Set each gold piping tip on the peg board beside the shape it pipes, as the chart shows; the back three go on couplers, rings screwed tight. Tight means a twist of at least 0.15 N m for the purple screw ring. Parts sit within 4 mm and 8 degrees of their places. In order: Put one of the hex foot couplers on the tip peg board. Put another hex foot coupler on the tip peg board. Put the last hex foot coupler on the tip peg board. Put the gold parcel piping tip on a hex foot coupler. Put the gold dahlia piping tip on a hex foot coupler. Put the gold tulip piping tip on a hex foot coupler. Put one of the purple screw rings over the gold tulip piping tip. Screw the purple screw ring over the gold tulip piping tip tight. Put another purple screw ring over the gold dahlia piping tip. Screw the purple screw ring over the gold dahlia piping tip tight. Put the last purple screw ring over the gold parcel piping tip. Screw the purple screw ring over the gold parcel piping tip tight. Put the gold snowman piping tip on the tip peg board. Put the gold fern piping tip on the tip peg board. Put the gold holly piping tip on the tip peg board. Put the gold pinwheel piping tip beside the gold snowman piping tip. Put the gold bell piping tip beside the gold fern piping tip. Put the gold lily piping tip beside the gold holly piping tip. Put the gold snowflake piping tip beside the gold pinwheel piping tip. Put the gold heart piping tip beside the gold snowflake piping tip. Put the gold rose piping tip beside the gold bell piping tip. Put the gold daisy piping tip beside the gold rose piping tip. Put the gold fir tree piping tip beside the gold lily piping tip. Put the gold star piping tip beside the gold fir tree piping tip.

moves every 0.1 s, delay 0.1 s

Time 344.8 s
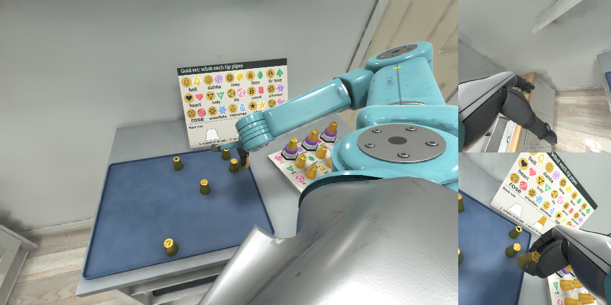C546 R514619362500600500508500600022t516527625i521564625m504564625e577544342 L373494259500600500579500438096t515512623i521394624m504394625e398503200 E448546

R550498507500509500500
R549498507500510500500
R549499506500510499500e529486469
R550500505500509499500
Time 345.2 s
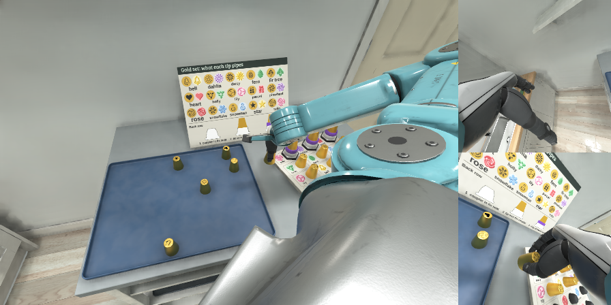C546 R538617365500600500524500597022t516527625i521564625m503563625e595535326 L373494259500600500579500438096t515512623i521394624m504394625e398502200 E448546

R550500505500509500500
R550500505500510500500
R549499505500510500500
R549499505500509500500
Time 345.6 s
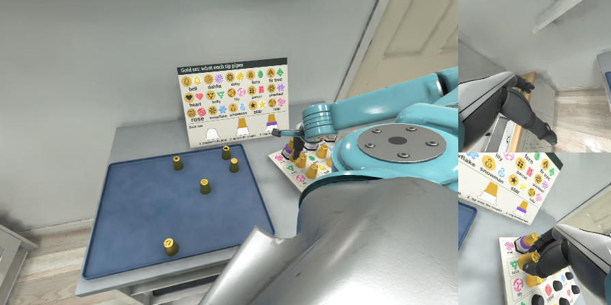C546 R556618366500600500535500594022t516527625i521564625m503563625e602530316 L373494259500600500579500438096t515512623i521394624m504394625e398502200 E448546

R550499505500509500500e511490474
R550498505500510499500
R550498507500510499500
R549500507500510500500
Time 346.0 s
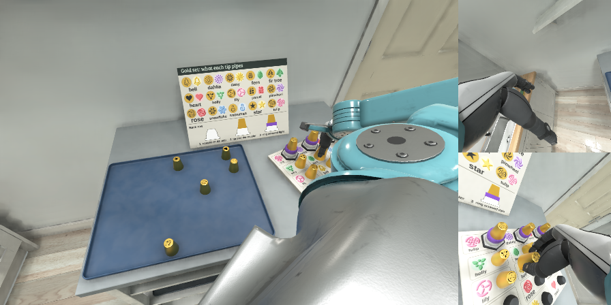C546 R578617369500600500548500588022t516527625i521564625m503563625e606526306 L373494259500600500579500438096t515512623i521394624m504394625e398503200 E448546

R550500506501509500500
R551500505501509500500
R550501504500510500500
R548502504500509499500
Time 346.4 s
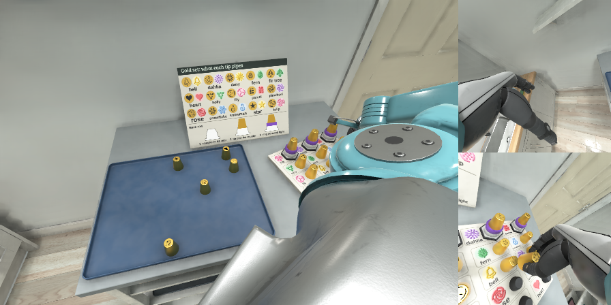C546 R599618371500600500560500580022t516527625i521564625m503563625e607523300 L373494259500600500579500438096t515512623i521394624m504394625e398503200 E448546

R542504504500508499500
R535506503500507500500e501505500
R527509503500505500500
R520512503500503499500
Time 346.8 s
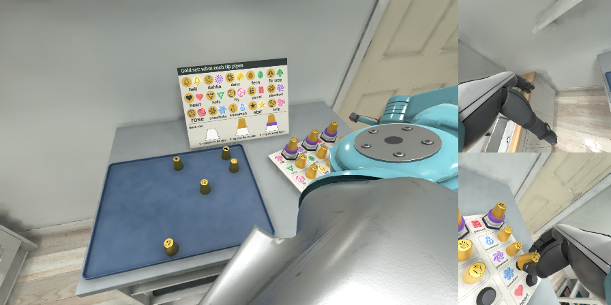C546 R617620373500600500569501573022t516527625i521564625m503563625e608524300 L373494259500600500579500438096t515512623i521394624m504394625e398502200 E448546

R511517503500502499500
R504521502
R500519501
R500515500501500500500
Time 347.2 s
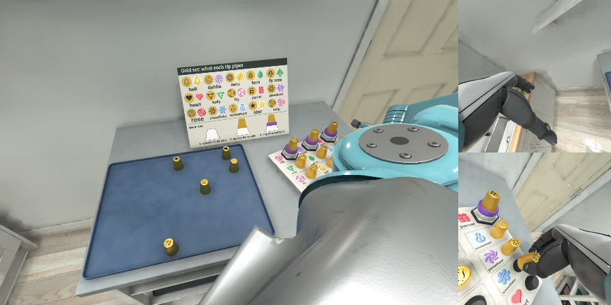C546 R620627373500600499570500571022t516527625i521564625m503563625e608528303 L373494259500600500579500438096t515512623i521394624m504394625e398502200 E448546

R500511500
R500509500
R500508500
R500507500
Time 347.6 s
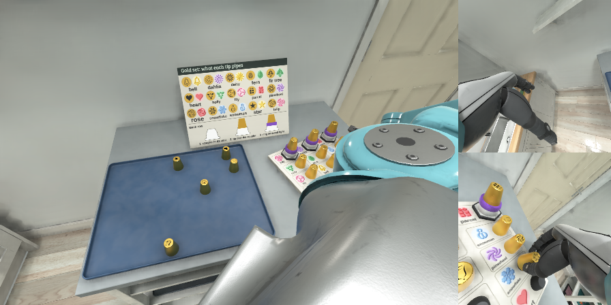C546 R620632374500600500570500571022t516527625i521564625m503563625e608532304 L373494259500600500579500438096t515512623i521394624m504394625e398502200 E448546

R500504500
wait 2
Rt499509498i500496499m501495498
Rt500503500i500499500m500498500
Rt500499500i500501500m500501500
Rt500499500i500501500m500502500
Rt500498500i500502500m500502500
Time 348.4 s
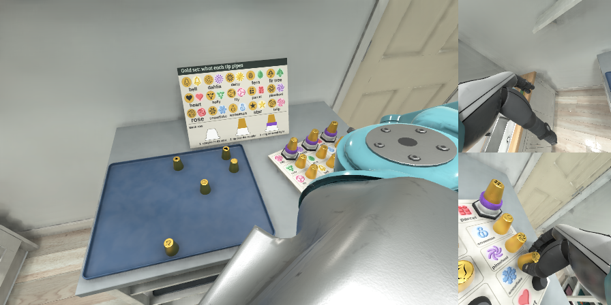C546 R620633374500600500570500571024t516525625i521565625m503564625e608533305 L373494259500600500579500438096t515512623i521394624m504394625e398502200 E448546

Rt500498500i500503500m500503500
Rt500495500i500506500m500507500
Rt500491499i500511500m500512500
Rt500491499i500511500m500512500
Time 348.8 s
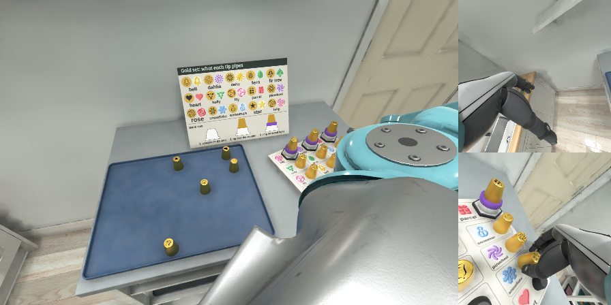C546 R620633373500600500570500571032t516522625i521570625m503569625e608534305 L373494259500600500579500438096t515512623i521394624m504394625e398502200 E448546

hold
Rm501503500
hold
hold
hold
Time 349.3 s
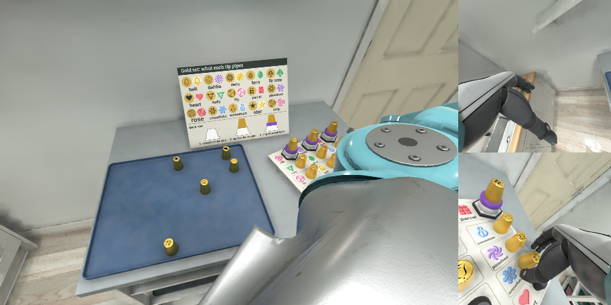C546 R620633374500600500570500571050t516514624i521579625m504579625e608534305 L373494259500600500579500438096t515512623i521394624m504394625e398502200 E448546

R500494500
R500488500
R500482500
R500478501
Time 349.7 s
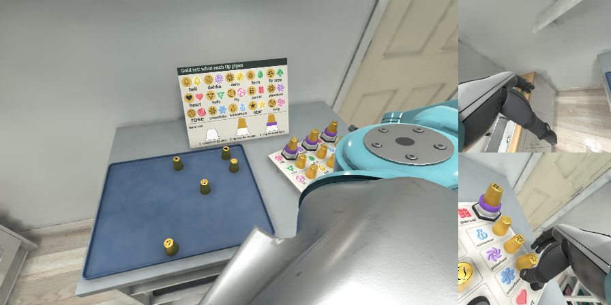C546 R620630374500600500570500571050t516514624i521579625m504579625e608532304 L373494259500600500579500438096t515512623i521394624m504394625e398502200 E448546

R497475501
R492474501
R483477502500499500500
R474482503499497500500
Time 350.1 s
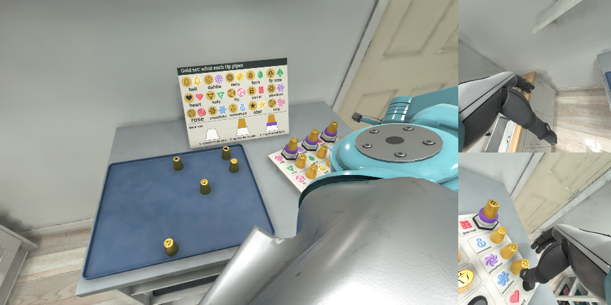C546 R617618374500600500570499572050t516514624i521579625m504579625e607523301 L373494259500600500579500438096t515512623i521394624m504394625e398502200 E448546

R464487504499497500500
R456490504500496501500
R451494504500496501500
R449496504500496500500
